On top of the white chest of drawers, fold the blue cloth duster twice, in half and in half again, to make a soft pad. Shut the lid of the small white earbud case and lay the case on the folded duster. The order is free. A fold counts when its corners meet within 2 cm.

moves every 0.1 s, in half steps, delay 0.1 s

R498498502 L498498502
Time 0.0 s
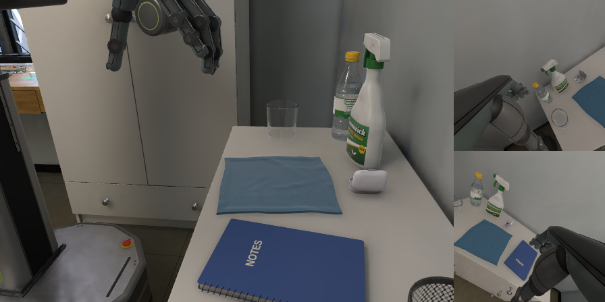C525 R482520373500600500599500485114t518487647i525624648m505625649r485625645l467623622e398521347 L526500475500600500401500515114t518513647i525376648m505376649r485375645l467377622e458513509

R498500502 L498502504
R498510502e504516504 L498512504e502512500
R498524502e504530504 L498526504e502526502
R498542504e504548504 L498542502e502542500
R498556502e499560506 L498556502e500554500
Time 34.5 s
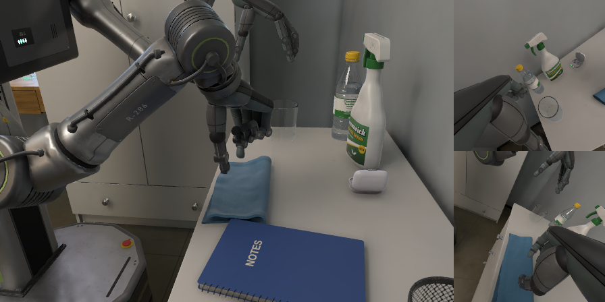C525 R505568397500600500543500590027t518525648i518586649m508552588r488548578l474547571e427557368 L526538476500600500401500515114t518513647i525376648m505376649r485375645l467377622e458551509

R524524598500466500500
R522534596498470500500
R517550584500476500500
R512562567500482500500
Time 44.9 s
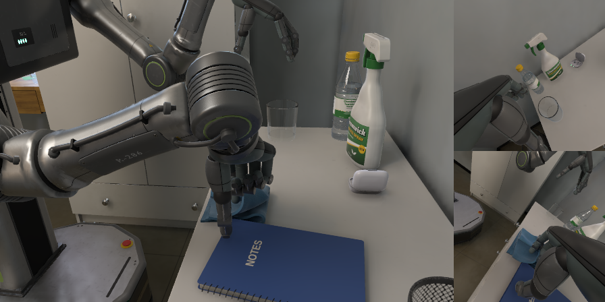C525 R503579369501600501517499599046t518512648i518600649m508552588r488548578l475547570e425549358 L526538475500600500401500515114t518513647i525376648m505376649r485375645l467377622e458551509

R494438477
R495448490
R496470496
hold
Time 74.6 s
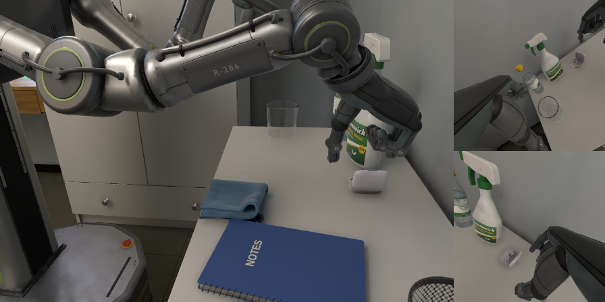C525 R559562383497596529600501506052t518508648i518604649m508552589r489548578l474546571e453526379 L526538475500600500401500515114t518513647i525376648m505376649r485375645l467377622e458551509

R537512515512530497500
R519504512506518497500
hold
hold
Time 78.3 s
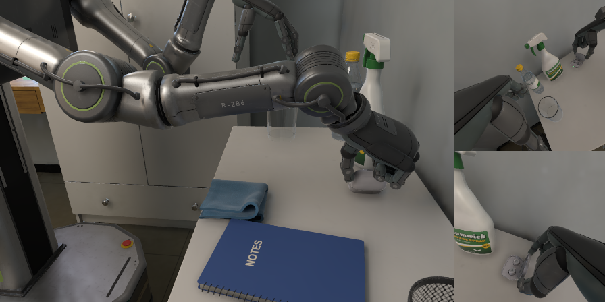C525 R567577391505593537599500486035t518518648i518591649m508552585r489548576l475546568e453532387 L526538475500600500401500515114t518513647i525376648m505376649r485375645l467377622e458551509

Rt501522496m500500496r500500497l501501497
Rm500500496r500500497l500500497
Rm500500496r499501497l500500497
Rm500500496r499501497
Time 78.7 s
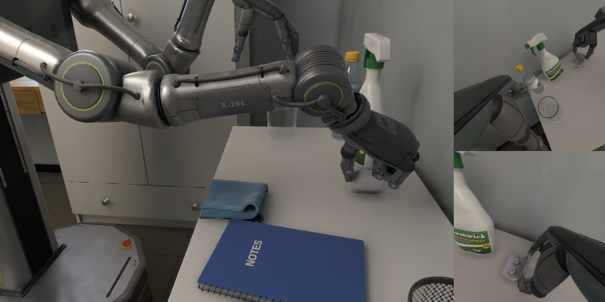C525 R567577391505593537599500486035t518519648i519591649m508552581r489548572l475548565e453532387 L526538475500600500401500515114t518513647i525376648m505376649r485375645l467377622e458551509

Rm500500497r500501497l500501498
Rm500501497r500501497l500501498
hold
hold
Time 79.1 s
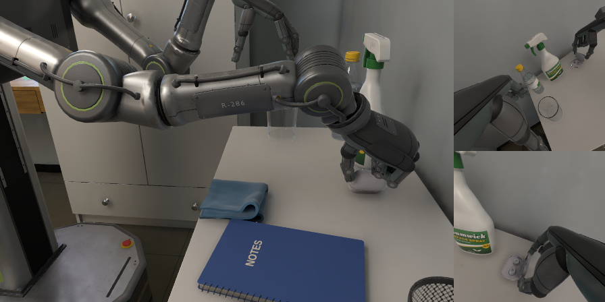C525 R567577391505593537599500486035t518519648i519591649m508552576r489549568l475548562e453532387 L526538475500600500401500515114t518513647i525376648m505376649r485375645l467377622e458551509

R497494510486500503500m500501499r499502499l500501499
R499492516474500504500
R500490524461500505500
R500490524457500506500
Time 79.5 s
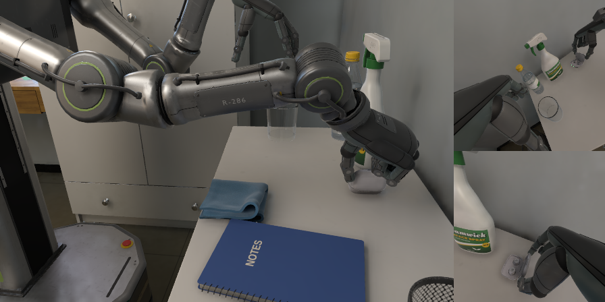C525 R567577391504595532599500486036t518519648i519591649m508554574r488550567l474549561e454533388 L526538475500600500401500515114t518513647i525376648m505376649r485375645l467377622e458551509

R500492524455500506500
R500494524455500506500
R500496526455500506500
R500496526457500506500
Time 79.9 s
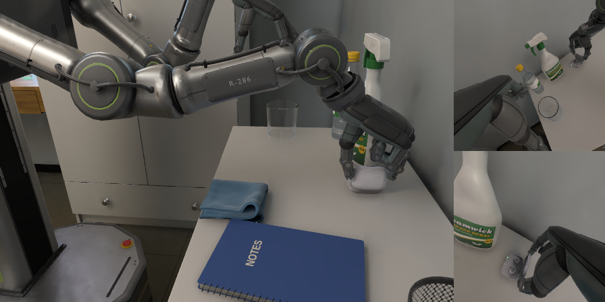C525 R567577394501600509599500486036t518519648i519591649m508554574r488551567l474550560e456534396 L526538476500600500401500515114t518513647i525376648m505376649r485375645l467377622e458551509

R498496524459500505500
R498498520465500505500
R498502518476500502500
R498504518
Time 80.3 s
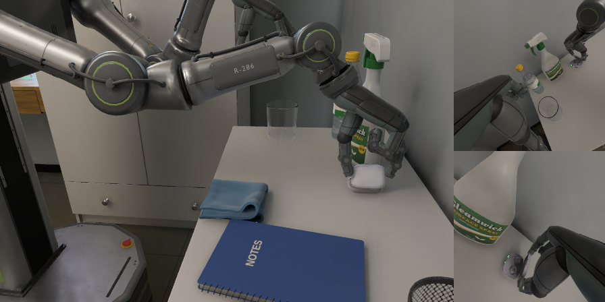C525 R567577396498599487599500486036t518519648i519591649m508554574r488551567l474550560e457535404 L526538476500600500401500515114t518513647i525376648m505376649r485375645l467377622e458551509

R499506516496500500500
R499508516502498500500
R499510514508500501500
R497510512514500499500
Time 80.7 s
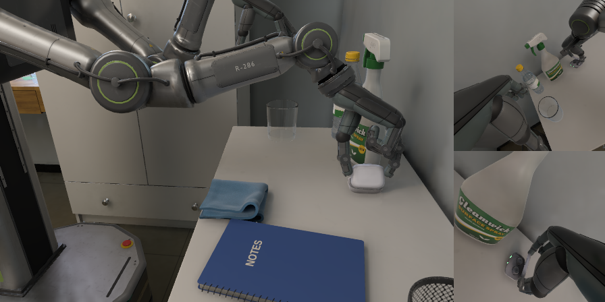C525 R568578398498598482599500486036t518519648i518591649m508554574r488551567l474550560e458535408 L525538476500600500401500515114t518513647i525376648m505376649r485375645l467377622e458551509

R497512510518500498500
R497514508522500496500t503521496
R497514508522500496500
R497514508520500498500
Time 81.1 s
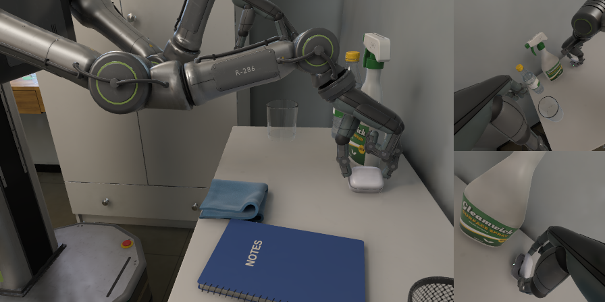C525 R568580400498600490599500486035t518520648i519591649m508554574r488551567l474550560e457535406 L526538476500600500401500515114t518513647i525376648m505376649r485375645l467377622e458551509

R497516508514500497500
R497518506508500499500
R496516506
R496510504
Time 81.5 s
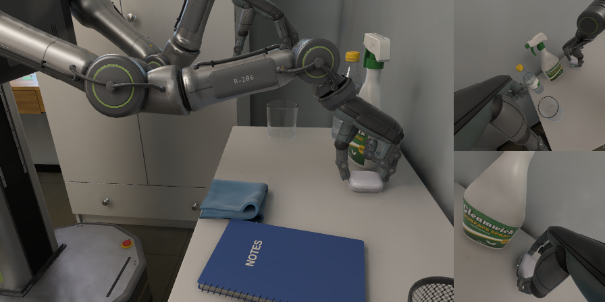C525 R568583402500600499599500486035t519520648i519591649m508554574r488551567l474550560e457536404 L526538476500600500401500515114t518513647i525376648m505376649r485375645l467377622e458551509

R496504504
hold
hold
R488470501
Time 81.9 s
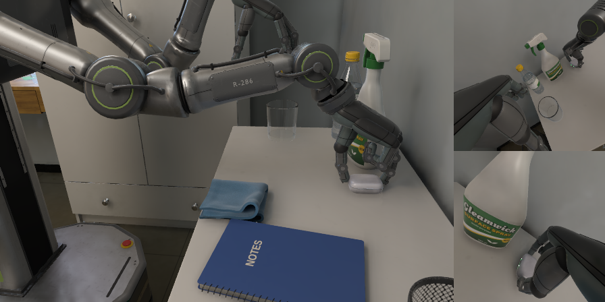C525 R568584402500600500599500486035t519519648i518591649m508554574r488551567l474550560e456536405 L525538476500600500401500515114t518513647i525376648m505376649r485375645l467377622e458551509

R476438500
R464414497
R452408496
R440420495t500521497
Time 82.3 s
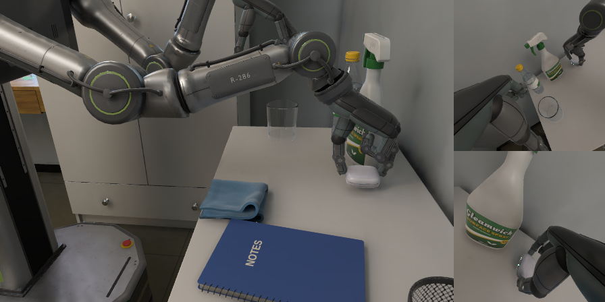C525 R566577402500600500599500486036t519519648i518591649m508554574r488551567l474550560e455539403 L526539476500600500401500515114t518513647i525376648m505376649r485375645l467377622e458551509

R428434492
R416452491
R407464488
R395478487
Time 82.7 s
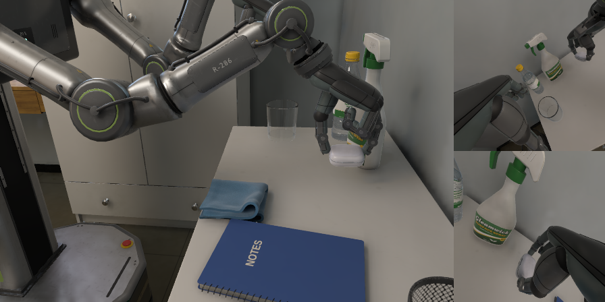C525 R555566400501600500599499486036t518519648i519591649m508554574r488551567l474550560e450545398 L526538476500600500401500515114t518513647i525376648m505376649r485375645l467377622e458551509

R389488488
R381498488
R377504485
R375512485
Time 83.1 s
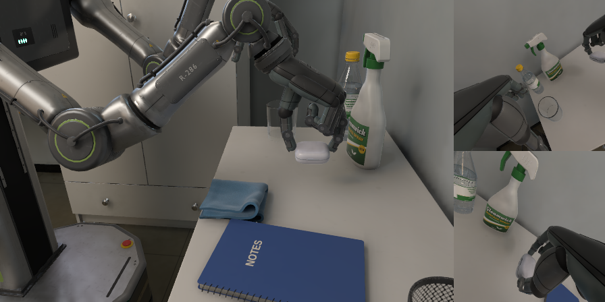C525 R538564398501600500599499486036t518519648i519591649m508554574r488551567l474550560e441556393 L526538475500600500401500515114t518513647i525376648m505376649r485375645l467377622e458551509

R373518485
R375522485
R381528486
R403544490
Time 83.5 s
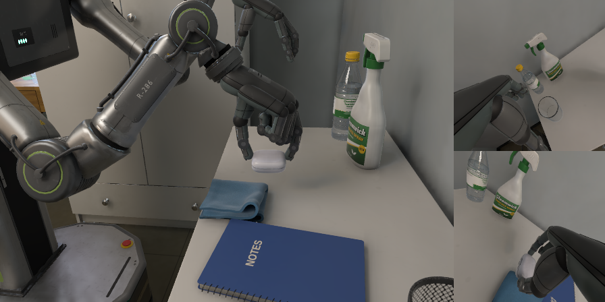C525 R518567395501600500599499486036t518519648i519591649m508554574r488551567l474550560e428567387 L526538475500600500401500515114t518513647i525376648m505376649r485375645l467377622e458551509

R428558494
R458548496
R480528500
hold
